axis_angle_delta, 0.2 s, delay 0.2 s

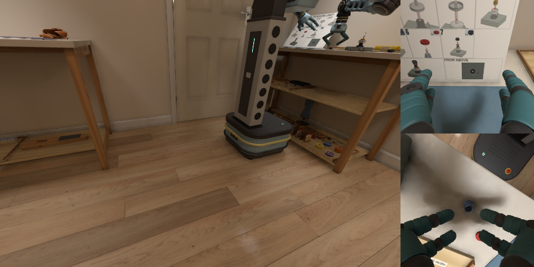R 391 -116 778, 0 -1 -100, -51 86 -1, 34, tips 19 -25 109, 19 25 110, -19 25 109, -19 -25 109. L 530 223 911, 82 0 -57, 0 -100 0, 112, tips 19 66 131, 19 -66 131, -19 -66 131, -19 66 131. Base. Camera -903 -949 775, 35 81 -48, 93 -38 3

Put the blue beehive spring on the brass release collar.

right position: 0.0 0.1 -0.8; rotation: 0.54 -0.84 -0.09 0.1; gripper: 3.4; thumb: 0.0 0.0 0.0; index: 0.0 0.0 0.0; middle: 0.0 0.0 0.0; ring: 0.0 0.0 0.0
left position: 0.0 0.0 0.0
base: 0.0 0.0 0.0
